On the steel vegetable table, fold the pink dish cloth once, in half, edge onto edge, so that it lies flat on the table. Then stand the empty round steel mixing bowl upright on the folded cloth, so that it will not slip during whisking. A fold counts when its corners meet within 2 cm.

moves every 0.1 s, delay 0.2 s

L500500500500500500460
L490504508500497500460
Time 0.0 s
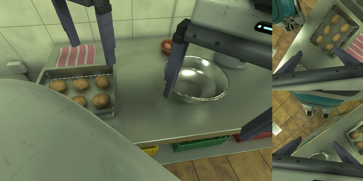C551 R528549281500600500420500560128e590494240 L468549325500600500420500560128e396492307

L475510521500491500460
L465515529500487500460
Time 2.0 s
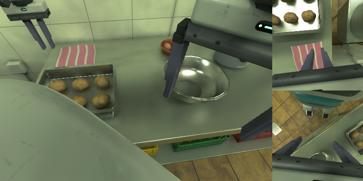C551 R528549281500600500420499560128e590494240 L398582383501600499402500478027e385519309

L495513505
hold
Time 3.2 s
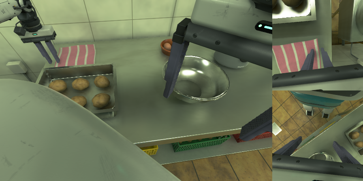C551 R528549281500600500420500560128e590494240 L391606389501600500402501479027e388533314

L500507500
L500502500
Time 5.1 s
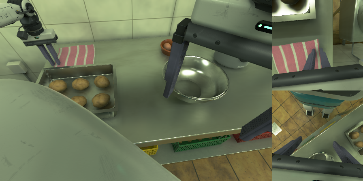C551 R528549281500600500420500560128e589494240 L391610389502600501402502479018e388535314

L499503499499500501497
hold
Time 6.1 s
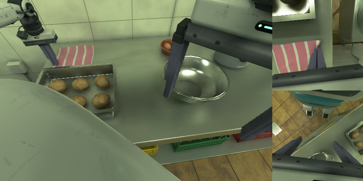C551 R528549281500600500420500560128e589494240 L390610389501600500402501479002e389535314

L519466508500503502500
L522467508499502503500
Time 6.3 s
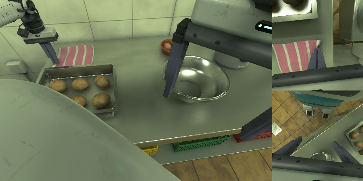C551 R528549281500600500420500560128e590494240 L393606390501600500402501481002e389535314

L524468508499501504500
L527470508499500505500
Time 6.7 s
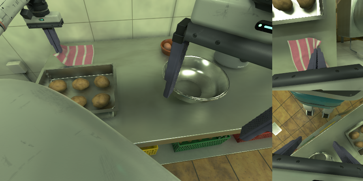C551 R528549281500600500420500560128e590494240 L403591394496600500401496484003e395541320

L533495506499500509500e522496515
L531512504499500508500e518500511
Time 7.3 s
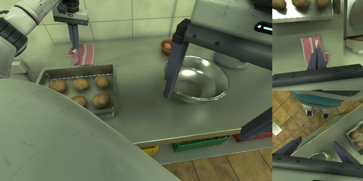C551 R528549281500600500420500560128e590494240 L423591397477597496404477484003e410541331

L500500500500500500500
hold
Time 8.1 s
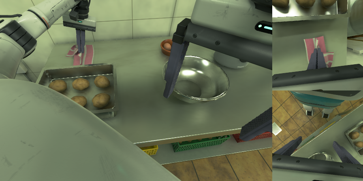C551 R528549281500600500420500560128e590494240 L428597397470595495406470485003e415543333

L511518500500501506500e515504505
L508517500e507502502
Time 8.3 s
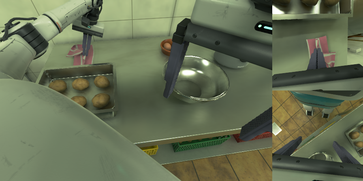C551 R528549281500600500420500560128e589494240 L431601397461592494409461486003e421545335

L505511500
hold
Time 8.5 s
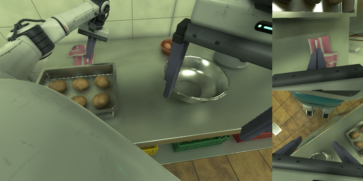C551 R528549281500600500420500560128e590494240 L433605397458590494411457487003e424547336

hold
hold
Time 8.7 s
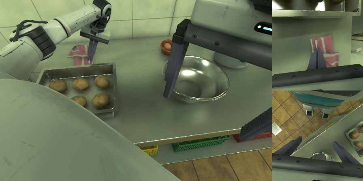C551 R528549281500600500420500560128e590494240 L434607397458591494410458487003e425547336

L500500500499500500522
hold
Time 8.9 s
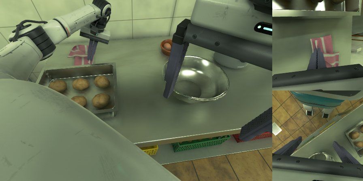C551 R528549281500600500420500560128e590494240 L434607397458591494410458486003e425547336

hold
hold
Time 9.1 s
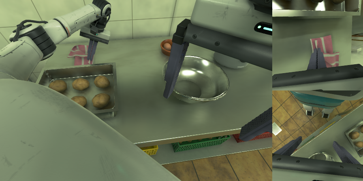C551 R528549281500600500420500560128e590494240 L434607397458591493410458487005e425547336

hold
hold
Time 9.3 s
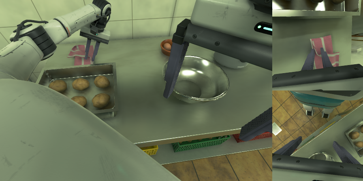C551 R528549281500600500420500560128e590494240 L434607397458591494410458487025e425547336

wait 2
L501499500
L507496501
L513492502501500499500
L511483503501500495500
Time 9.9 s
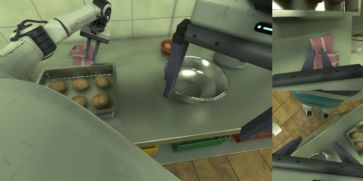C551 R528549281500600500420500560128e590494240 L434607397458591493410458487025e426547336

L504476503502499491500
L488479503503494489500
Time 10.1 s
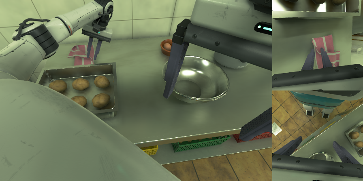C551 R528549281500600500420500560128e590494240 L438604398460591494410459487025e427547336

L474486504503490489500
L468490506503489489500
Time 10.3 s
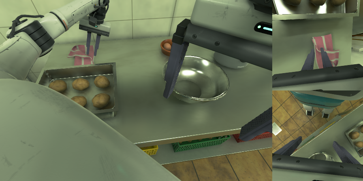C551 R528549281500600500420500560128e590494240 L437599398467594496407467484025e425544336

L467491507503489489500
L466492507503489489500
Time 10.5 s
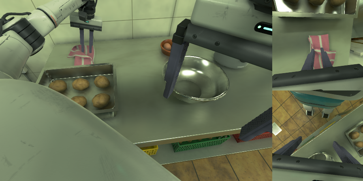C551 R528549281500600500420500560128e590494240 L431596399476597495406475476025e420543335

L466491507504489490500
L465491507504490490500
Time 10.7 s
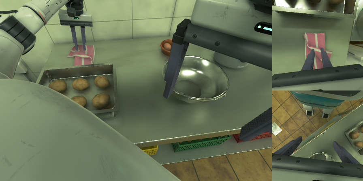C551 R528549281500600500420500560128e590494240 L423594401484599496407484467025e415541333

L468492507504490490500
L481495504502494494500
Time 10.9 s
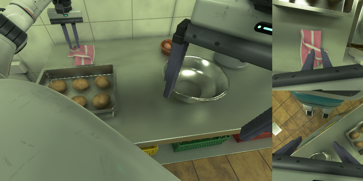C551 R528549281500600500420500560128e590494240 L416592402493600498409492459025e411539331

L494498501
hold
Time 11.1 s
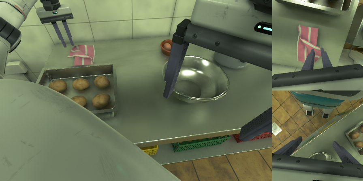C551 R528549281500600500420500560128e590494240 L409590404500600500412500452025e408537330

hold
L491513502502494501500
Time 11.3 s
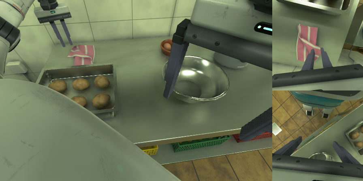C551 R528549281500600500420500560128e590494240 L409590404501600500412500453025e408537330

L484527504504488501500
L482532504505486501500
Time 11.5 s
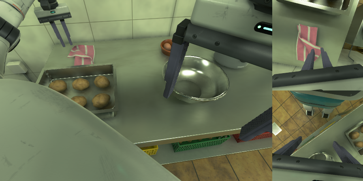C551 R528549281500600500420500560128e590494240 L408591404500600500413500452025e408537330

L483530504504487501500
L488523502503491501500
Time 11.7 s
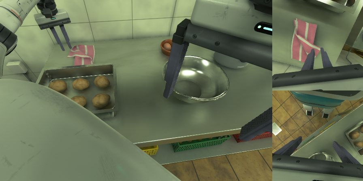C551 R528549281500600500420500560128e590494240 L404598405499600504418501443025e406539328

L495517501
L498514501501499500500
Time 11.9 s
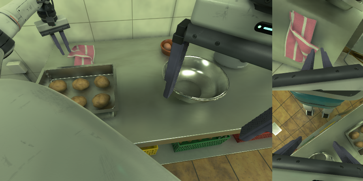C551 R528549281500600500420500560128e590494240 L401604406498600506424502435025e403541327

L500512501
L500507500
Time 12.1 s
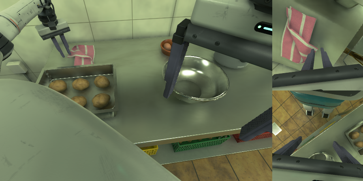C551 R528549281500600500420500560128e590494240 L400608406497600507425503434025e402542326

L500502500
hold
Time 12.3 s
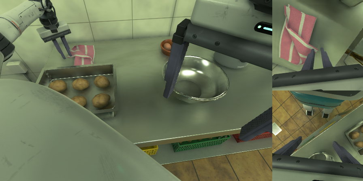C551 R528549281500600500420500560128e590494240 L400610406497600507425503434025e402543326

hold
L500502500499500500497
hold
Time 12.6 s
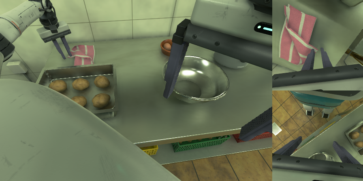C551 R528549281500600500420500560128e590494240 L400610406497600508425503434025e402543326

hold
hold
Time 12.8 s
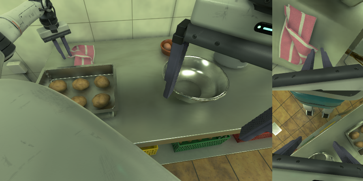C551 R528549281500600500420500560128e590494240 L400610406498600507425503434025e403543326

L500502500500500500497
hold
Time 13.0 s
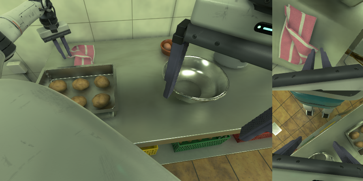C551 R528549281500600500420500560128e590494240 L400610406498600507425503434022e403543326

L499502499500500501497
hold
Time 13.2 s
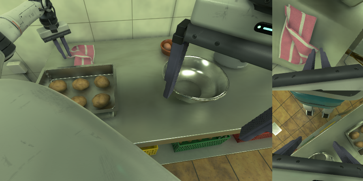C551 R528549281500600500420500560128e590494240 L400610406498600507425503434019e403543326

L499502500499500500497
L500502500
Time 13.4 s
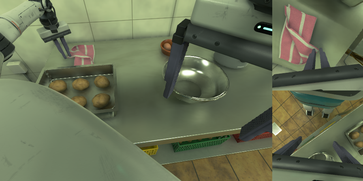C551 R528549281500600500420500560128e590494240 L400610406497600508425503434016e402543326

L500502500500500500497
hold
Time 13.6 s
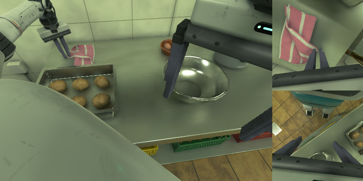C551 R528549281500600500420500560128e590494240 L400610406498600507425503433013e403543326

L499502500500500501497
hold
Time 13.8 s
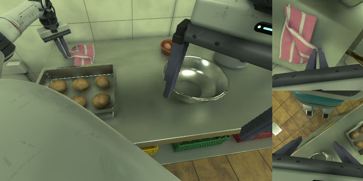C551 R528549281500600500420500560128e590494240 L400610406498600507425503433010e403543326

L499502499499500500497
hold
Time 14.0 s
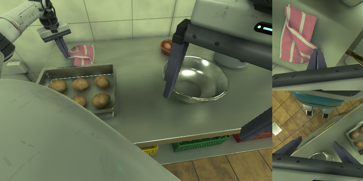C551 R528549281500600500420500560128e590494240 L400610406497600508425503433004e402543326

L500502500
L500502500500501501500
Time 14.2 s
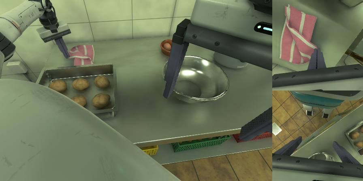C551 R528549281500600500420500560128e590494240 L400610406498600507426503433001e403543326

hold
L500502500500500500508
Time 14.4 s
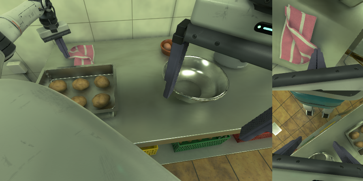C551 R528549281500600500420500560128e590494240 L400610406498600507425503433001e403543326

hold
hold
hold
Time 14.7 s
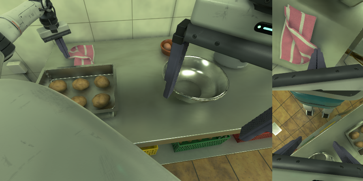C551 R528549281500600500420500560128e590494240 L400610406497600507425503434001e403543326

hold
hold
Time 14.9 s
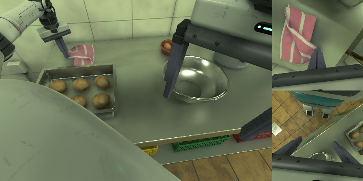C551 R528549281500600500420500560128e590494240 L400610406498600507425503434002e403543326

L503488506500500504500
L507474511500500508500
L511467514501500510500
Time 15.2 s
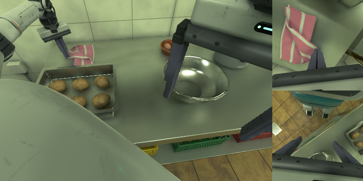C551 R528549281500600500420500560128e590494240 L400610406498600507425503434002e403543326

L513468515502501511500
L515472517504501511500
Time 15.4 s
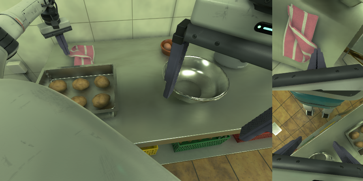C551 R528549281500600500420500560128e590494240 L401604408492599507425499434002e406541328

L518476519505501511500
L521482521506501513500
